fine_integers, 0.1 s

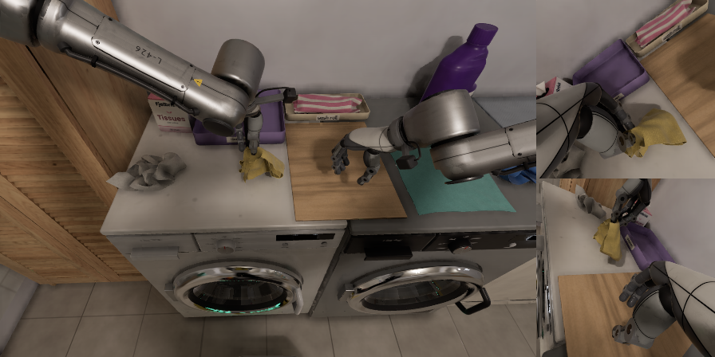R 545 -195 93, 0 0 -100, 70 71 0, 39, tips 14 23 134, 25 79 135, 6 78 136, -11 79 131. L 600 36 125, -20 -2 -98, -98 -8 20, 1, tips 18 -44 133, 24 -61 135, 6 -61 135, -11 -56 132. Base. Head 0 49. Camera 134 -1 549, 66 0 -76, 0 -100 0
54481,-19514,9290,-11859,-29060,-15,3938,1403,2299,13421,2502,7867,13543,642,7846,13562,-1112,7901,13133,60046,3603,12462,21915,-20197,-2046,123,1751,-4354,13282,2425,-6090,13478,643,-6104,13513,-1145,-5622,13155,0,0,0,2,8514

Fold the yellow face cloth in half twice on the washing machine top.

54457,-19567,9297,-11858,-29061,-18,3920,1437,2310,13427,2499,7886,13541,639,7833,13558,-1110,7888,13130,60257,2958,13682,22738,-19188,-1961,0,1857,-5890,12681,2278,-5059,13083,600,-5638,13250,-1146,-5617,13156,6,-6,1,5,8518
